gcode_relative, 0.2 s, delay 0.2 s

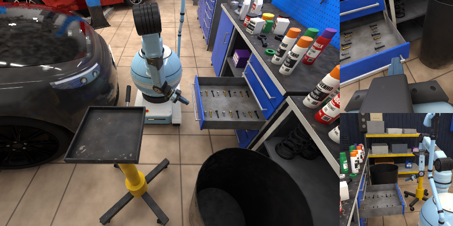R 583 263 187, 25 85 -46, 96 -26 4, 0. Camera 1355 141 967, -65 0 -76, -1 100 1

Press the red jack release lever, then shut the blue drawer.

G91 G1 X-25.8 Y7.9 Z-14.4 A2.6 B0.0 C3.2 S0.2
